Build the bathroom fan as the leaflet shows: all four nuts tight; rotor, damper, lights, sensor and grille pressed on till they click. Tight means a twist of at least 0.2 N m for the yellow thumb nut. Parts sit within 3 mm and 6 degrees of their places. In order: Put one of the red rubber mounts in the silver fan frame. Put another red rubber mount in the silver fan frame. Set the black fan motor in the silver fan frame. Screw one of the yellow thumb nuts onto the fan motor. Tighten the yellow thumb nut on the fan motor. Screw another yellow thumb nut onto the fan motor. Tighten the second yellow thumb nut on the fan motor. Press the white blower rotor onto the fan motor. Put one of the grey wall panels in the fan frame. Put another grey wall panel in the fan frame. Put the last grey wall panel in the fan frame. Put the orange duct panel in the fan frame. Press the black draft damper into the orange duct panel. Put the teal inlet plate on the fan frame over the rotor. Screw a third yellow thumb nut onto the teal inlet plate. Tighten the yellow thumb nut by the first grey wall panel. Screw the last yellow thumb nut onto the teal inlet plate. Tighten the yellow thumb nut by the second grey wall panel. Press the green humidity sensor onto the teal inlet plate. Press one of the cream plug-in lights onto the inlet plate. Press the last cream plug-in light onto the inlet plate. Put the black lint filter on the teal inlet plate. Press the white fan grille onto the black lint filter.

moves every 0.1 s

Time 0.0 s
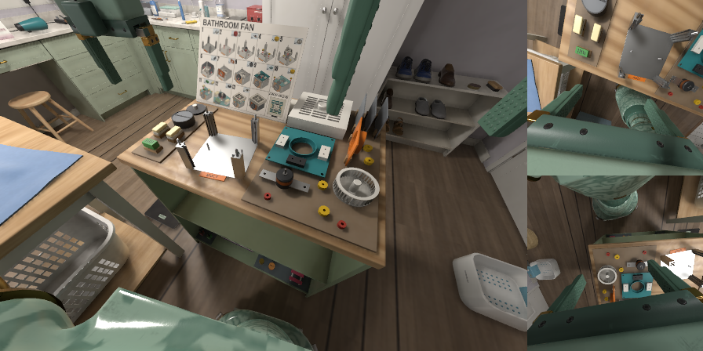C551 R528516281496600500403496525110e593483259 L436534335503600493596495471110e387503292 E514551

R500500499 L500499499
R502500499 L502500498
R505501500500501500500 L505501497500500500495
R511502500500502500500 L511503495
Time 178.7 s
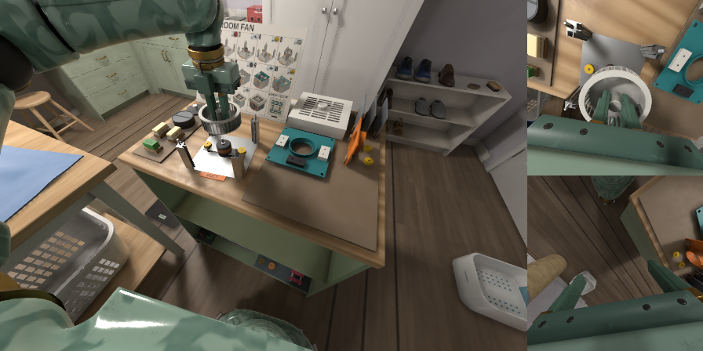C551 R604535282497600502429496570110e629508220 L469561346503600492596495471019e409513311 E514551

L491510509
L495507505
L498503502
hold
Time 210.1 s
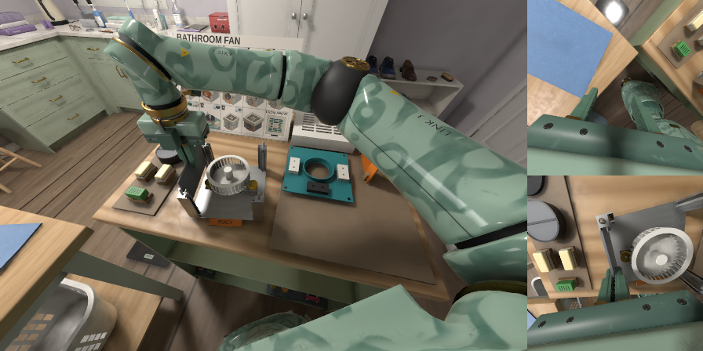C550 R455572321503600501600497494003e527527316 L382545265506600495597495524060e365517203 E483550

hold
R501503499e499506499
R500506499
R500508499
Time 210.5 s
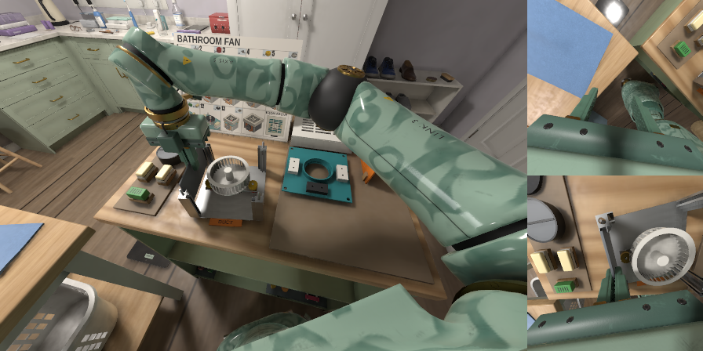C550 R455575322504600501600496494003e527530317 L382546265506600495597495525060e364517204 E483550

R501510499
R501510499
R501510499
R501508499
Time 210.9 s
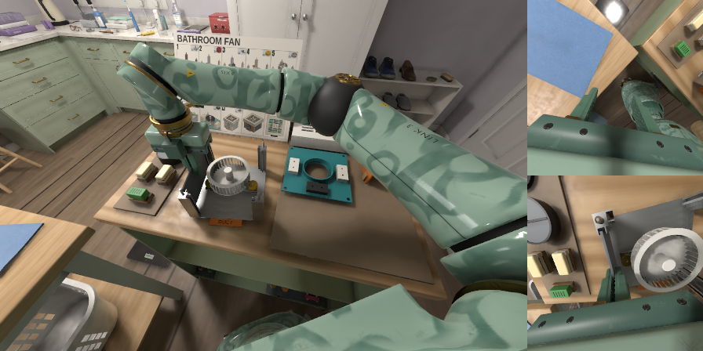C550 R455579322504600501600496494003e527532317 L382546265506600495597495524060e364517203 E483550

R501506499
R501503499
R501501499
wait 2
R501501499
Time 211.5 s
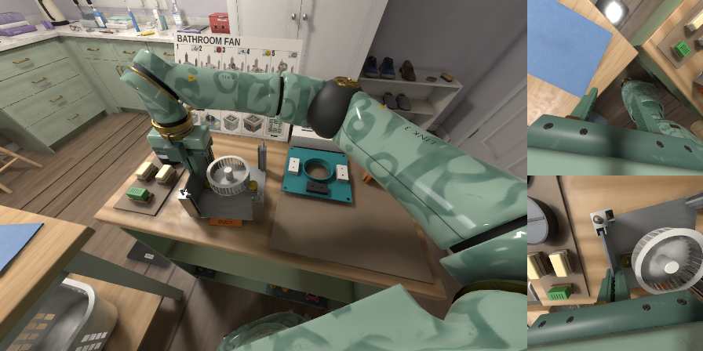C550 R455580322504600500600496494003e527533317 L382546265506600495597495524060e364517203 E483550

R500502499
hold
hold
hold
R501501499501500500514
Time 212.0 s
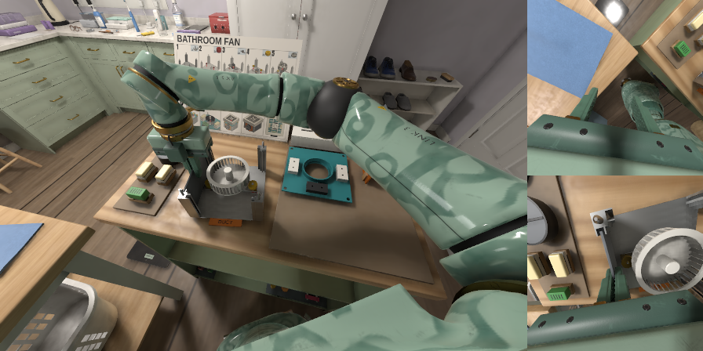C550 R455581322504600500600496494003e527534317 L382546265506600495597495524060e364517204 E483550

R501501499501500500511
R500500499
hold
hold
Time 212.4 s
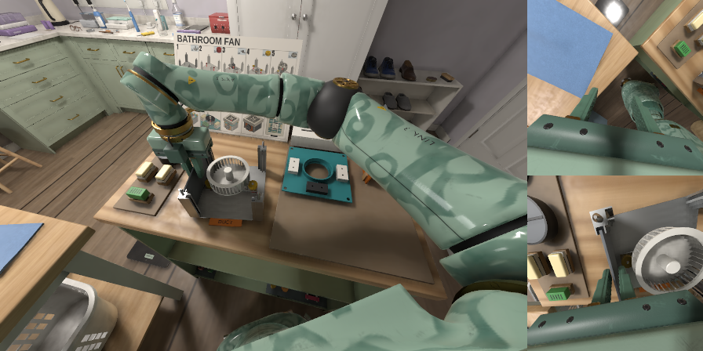C550 R455581321504600501600496494014e527534317 L382546265506600495597495524060e364517204 E483550

hold
R500496500
R500492500
R500485500
R500478500
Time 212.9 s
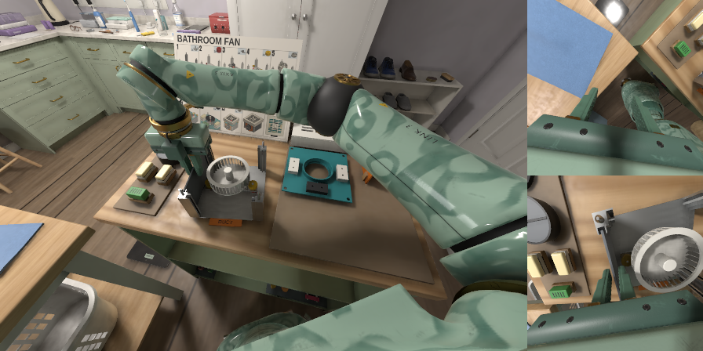C550 R455579321504600501600496494014e527532317 L382546265506600495597495524060e364517204 E483550

R500470500
R501463501
R508460503
R517463505
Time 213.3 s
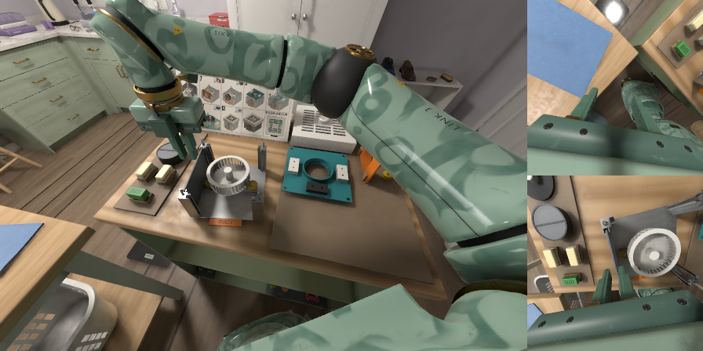C550 R456563322504600501600496494014e528522316 L382546265506600495597495524060e365517204 E483550

R530474510500501500500
R539487514499502500500
R542496517499502499500
R542499517500502499500e538503508
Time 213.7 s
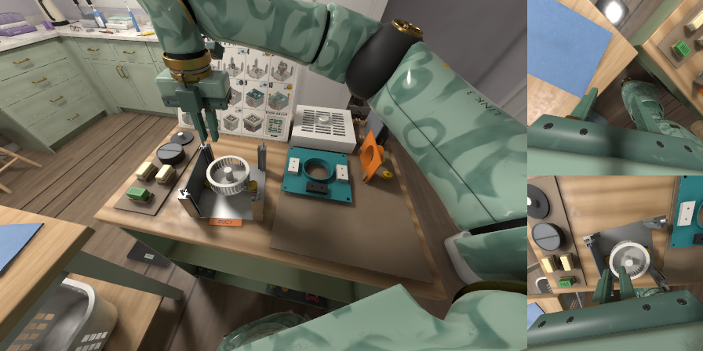C550 R470556328503600501600497492014e541517319 L382546265506600495597495524060e364517203 E483550

R542500516
R542500516500501500504
R543500516500502500500
R543501516500502499497
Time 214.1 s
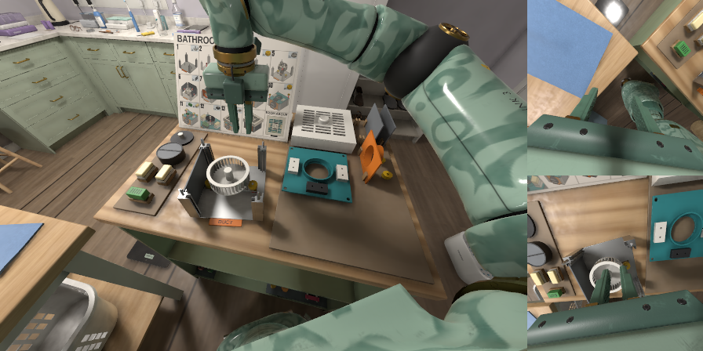C550 R488556335503600501599497490018e558519321 L382546265506600495597495524060e364517203 E483550

R543500517
R543499516500501499500
R543498516500502500500
R544499515
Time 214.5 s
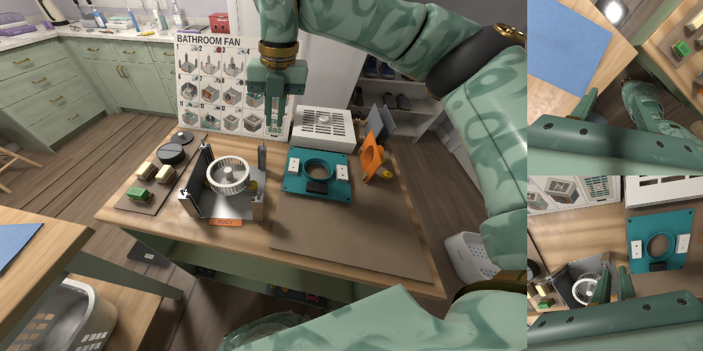C550 R506556342504600501599497488015e573518319 L382546265506600495597495524060e364517204 E483550

R544500516500502499500
R544500517
R543500517500502499500
R541500517500502500504
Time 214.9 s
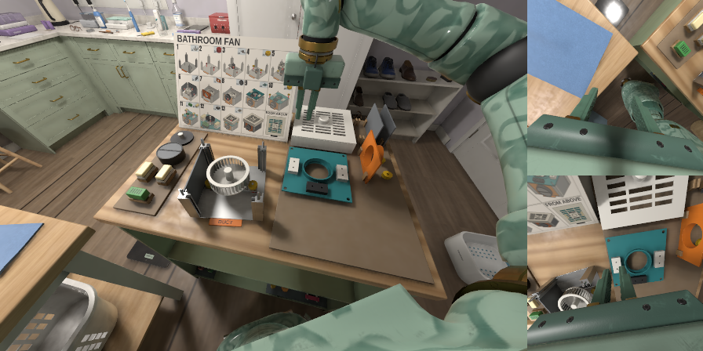C550 R522556348504600501599496486015e587518315 L382546265506600495597495524060e364517204 E483550

R541499518
R541499518500501500497
R541499517500501499500
R542499516500502499500
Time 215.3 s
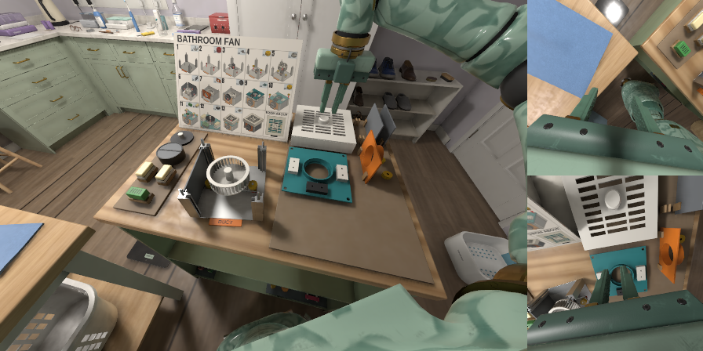C550 R542556357504600500599496484019e596518310 L382546265506600495597495524060e364517204 E483550

R542499516
R542500516500502500503
R543500516
R543498516501502499500
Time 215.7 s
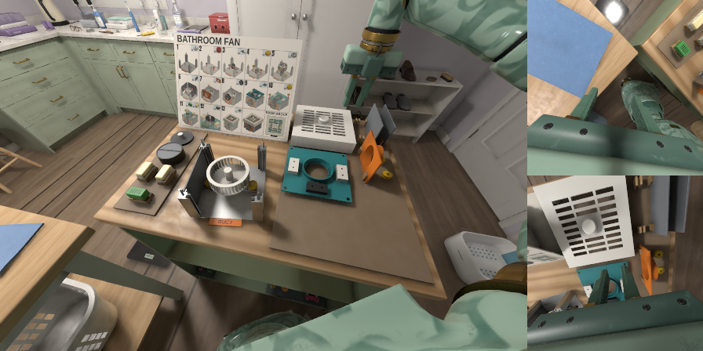C550 R559556364504600500598496481022e601518306 L382546265506600495597495524060e364517203 E483550

R544498516501502499496
R543500517
R542506518500501500500
R539512519
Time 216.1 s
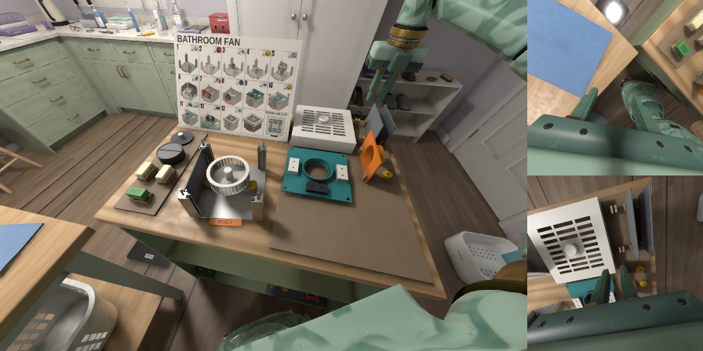C550 R578557371504600500598496479018e604518305 L382546265506600495597495524060e364517204 E483550

R534518519
R527522519501501499500
R520521516
R514517512
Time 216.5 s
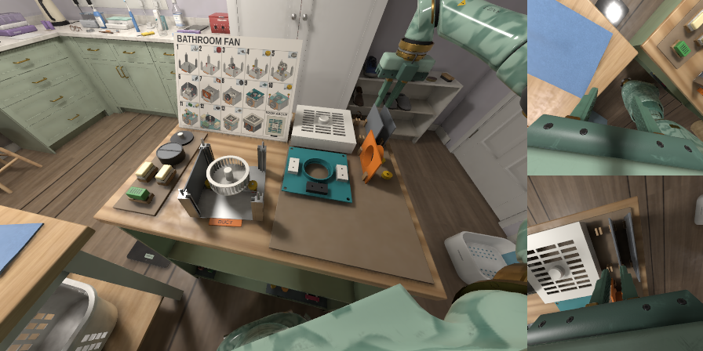C550 R590565379504600500598496478018e601521307 L382546265506600495597495524060e364517203 E483550

R509511508
R505507505
R502503502
hold
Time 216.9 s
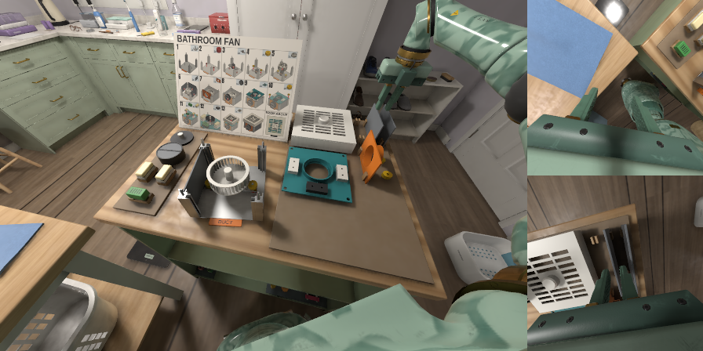C550 R593569381504600500598496478018e599523309 L382546265506600495597495524060e364517203 E483550

hold
hold
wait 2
R499499500
hold
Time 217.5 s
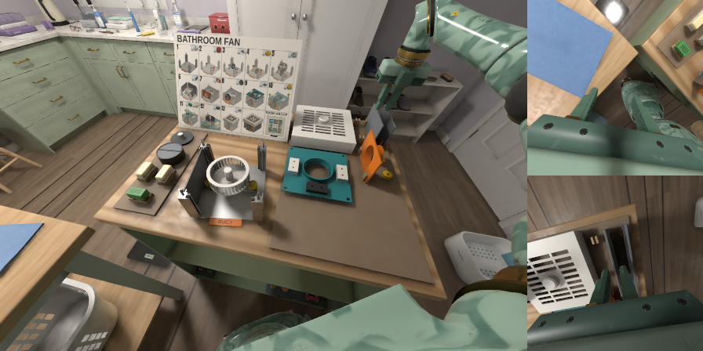C550 R592569381504600501598496478018e599523309 L382546265506600495597495524060e364517204 E483550

hold
R500500500
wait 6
R500502500
R500506500
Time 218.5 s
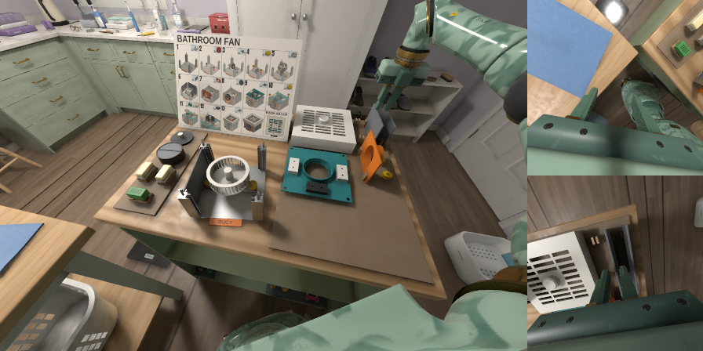C550 R592570381504600500598496478018e599523309 L382546265506600495597495524060e364517204 E483550

R500512500
R500515500
R500517499
R500516499
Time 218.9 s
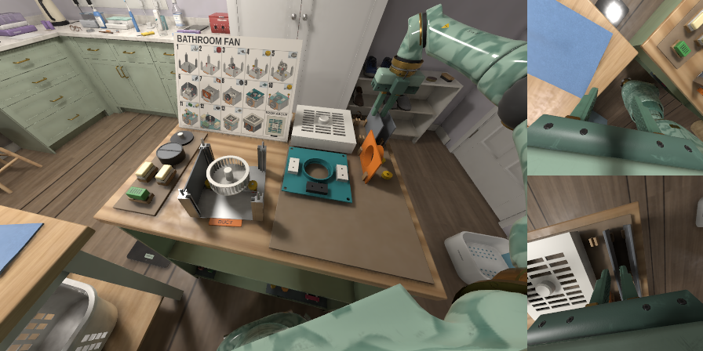C550 R592576381505600500597496478018e600526309 L382546265506600495597495524060e364517204 E483550

R499513499
R499509499
hold
hold
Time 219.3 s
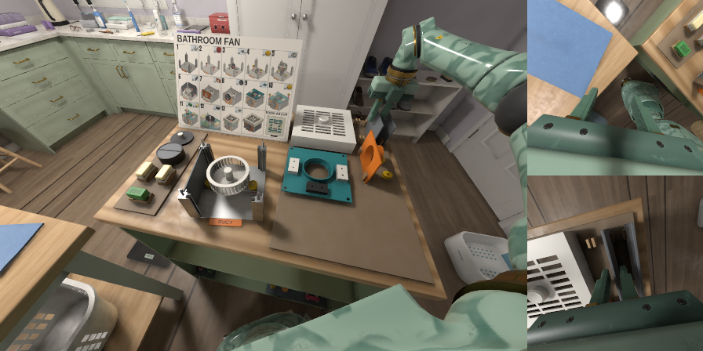C550 R592580381504600500598496478018e600528309 L382546265506600495597495524060e364517204 E483550

hold
R500499500500500500482
hold
R500500500
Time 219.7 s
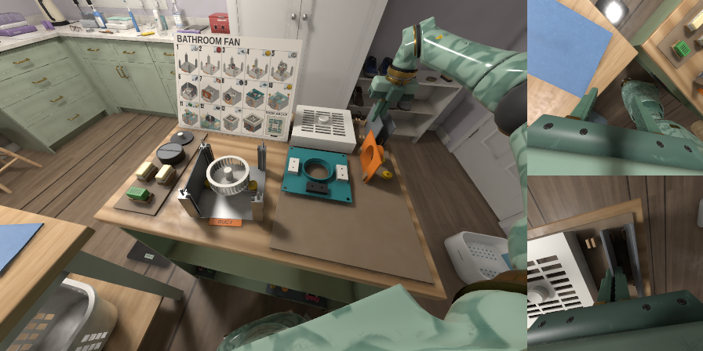C550 R592580381505600500598496478003e600528309 L382546265506600495597495524060e364517204 E483550

hold
hold
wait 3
R500496500
R500491500
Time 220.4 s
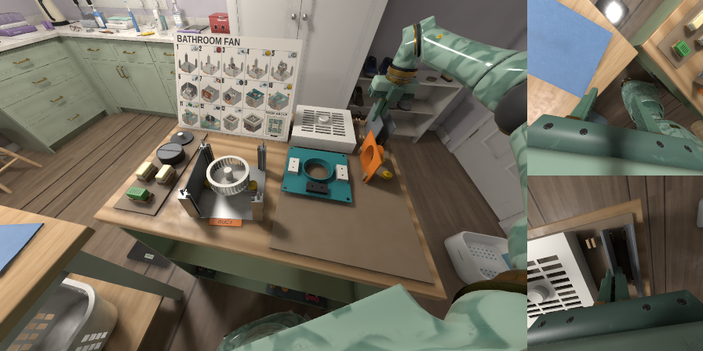C550 R592579381505600500598495478003e600528309 L382546265506600495597495524060e364517204 E483550

R499484499
R499478499
R499469499
R498462497
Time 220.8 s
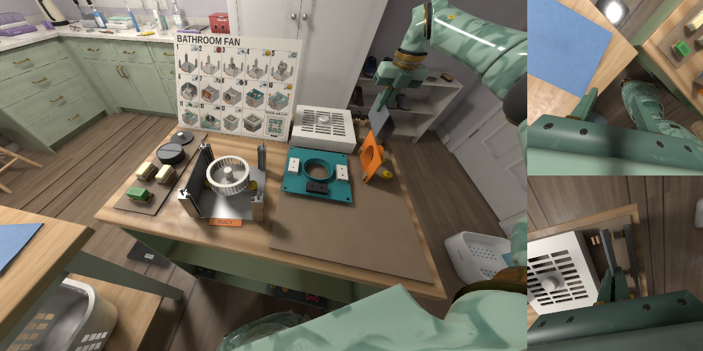C550 R592568381504600501598496478003e599523309 L382546265506600495597495524060e364517203 E483550

R492460490500502500500
R484462482500505500500
R477467476499508500500
R472473473499509500500
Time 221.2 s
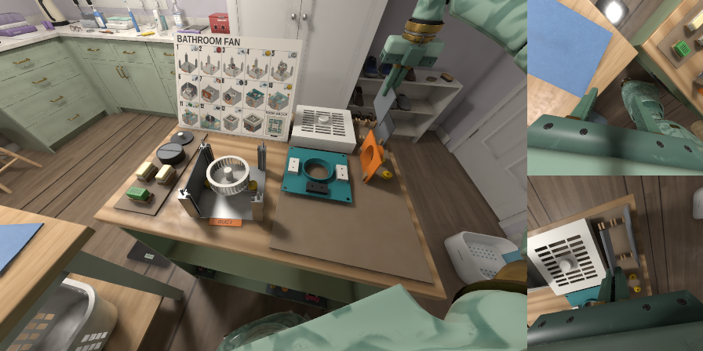C550 R584554374505600501595496470003e602516306 L382546265506600495597495524060e364517204 E483550

R467479472499510500500
R463484473499512500500
R459489477499514501500
R457494482500516501500
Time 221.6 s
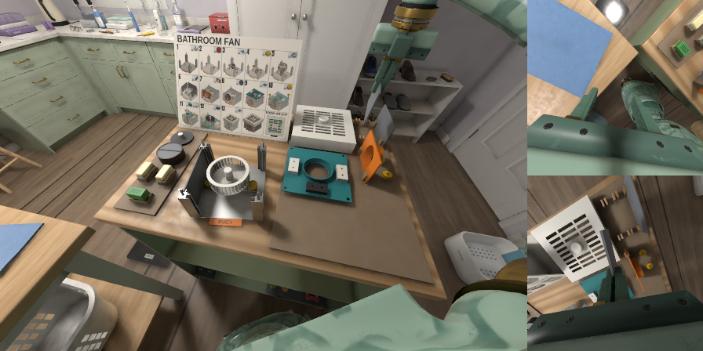C550 R569548364505600500589496454003e604514303 L382546265506600495597495524060e364517204 E483550

R454497485500517501500
R452499487499517500500
R453500488499516500500
R454501488500516500500e480507515
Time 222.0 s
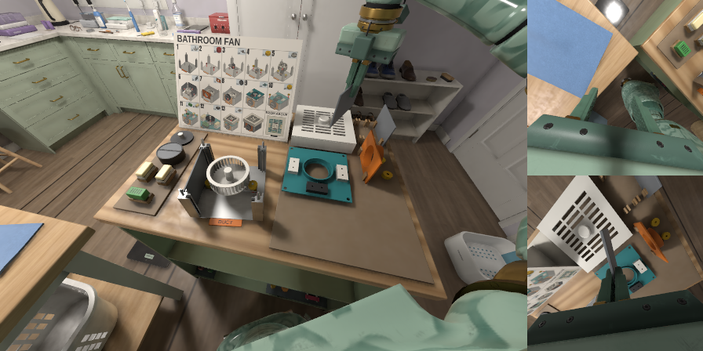C550 R551547359505600498576495436003e598515308 L382546265506600495597495524060e364517204 E483550

R455500487500516501500
R456501487500517501500
R455499488500517501500
R455499488500516500500
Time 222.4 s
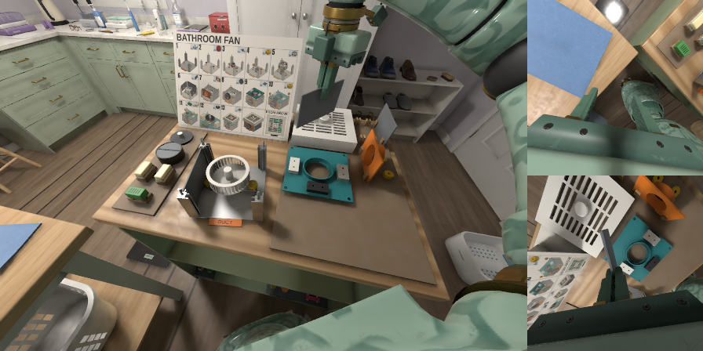C550 R530546353504600497556496417003e588516314 L382544265506600495597495524060e364517203 E483550

R455499488500516500500e470497511
R456500488500516500500
R456500488500516501500
R455500489500516501500e466498507
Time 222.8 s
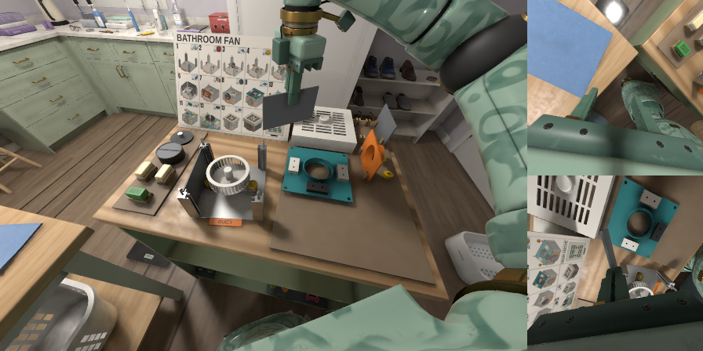C550 R511547348503600496535496406003e575516318 L382545265506600495597495524060e364517203 E483550

R454500489500517501500
R454500488500517500500
R454501488500516500500
R454500490501516500500
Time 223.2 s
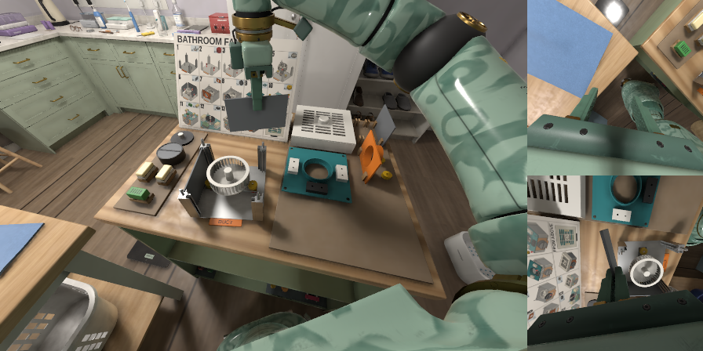C550 R492548344503600496511495401003e558516320 L382546265506600495597495524060e364517203 E483550

R459502490501516501500e466498498
R466505491501514501500
R477511494500509501500
R487517497
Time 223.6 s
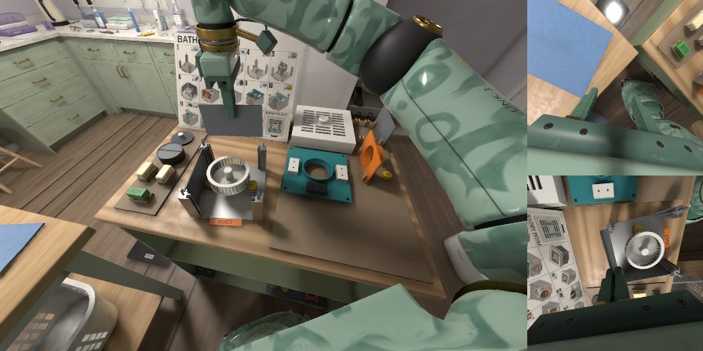C550 R479552341502600496494496400003e545517320 L382546265506600495597495524060e365517204 E483550

R496516500
R499510500
R501504499
hold
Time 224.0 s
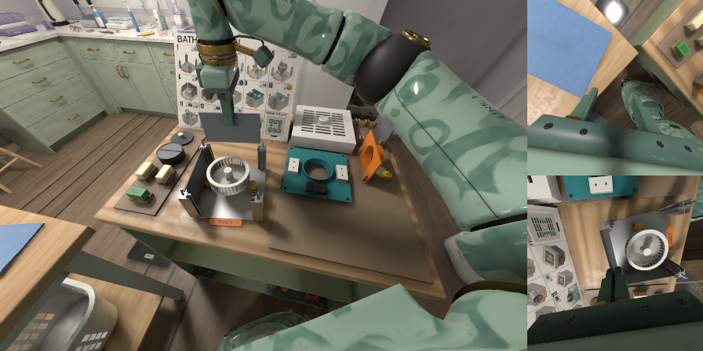C550 R478556341501600496494496400003e544520320 L382546265506600495597495524060e364517204 E483550

hold
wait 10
R500502500
R499505501
R498507500
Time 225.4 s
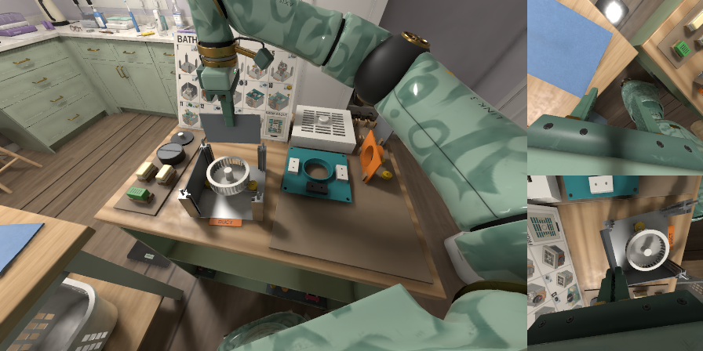C550 R478557341501600496494496400003e544521321 L382546265506600495597495524060e364517204 E483550

R498507500500501500500
R499508500
R500509500
R500508500
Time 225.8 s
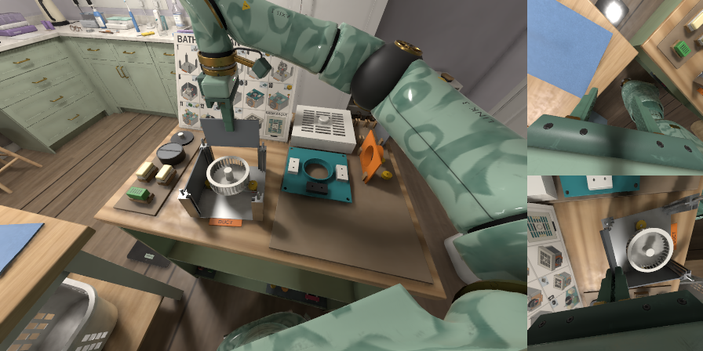C550 R477561341501600496493496400003e544524321 L382546265506600495597495524060e364517204 E483550

R500506499
R500503499
hold
hold
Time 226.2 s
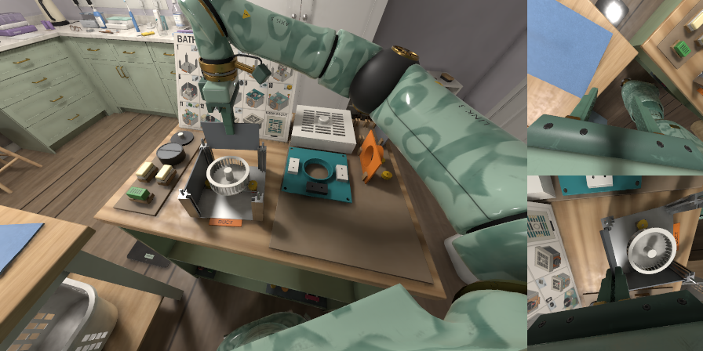C550 R477562341501600496494496400003e544525321 L382546265506600495597495524060e364517203 E483550

R501502499
R501505500
R501508500
R501510500
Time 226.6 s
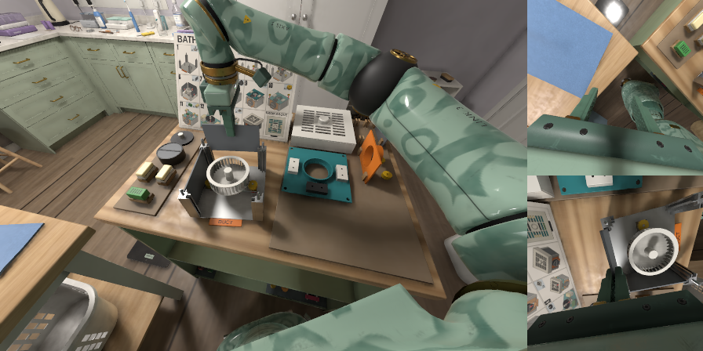C550 R478565342501600496493496400003e545526321 L382546265506600495597495524060e364517204 E483550

R501512499
R501513499
R501513499
R500512499
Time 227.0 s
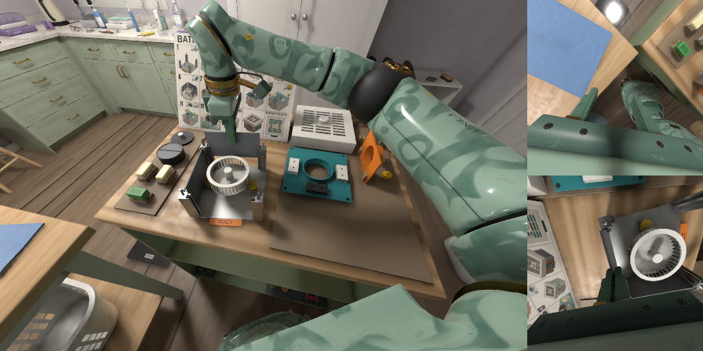C550 R478570341501600496494496400003e545530322 L382546265506600495597495524060e364517203 E483550

R500509500
R500506499
hold
R500500499
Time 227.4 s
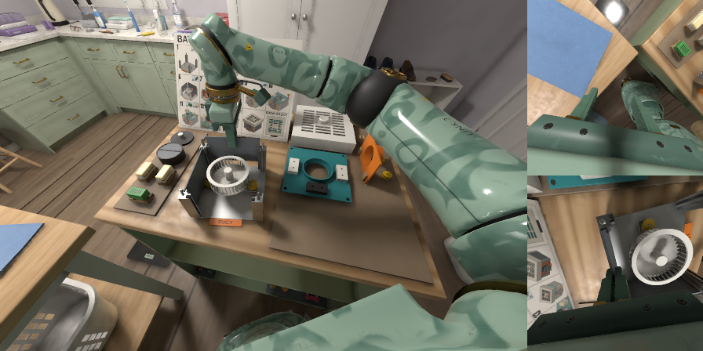C550 R478573341501600496493496400003e545532322 L382546265506600495597495524060e364517203 E483550

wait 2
R500502500
R500505500
R500508500
R500509500
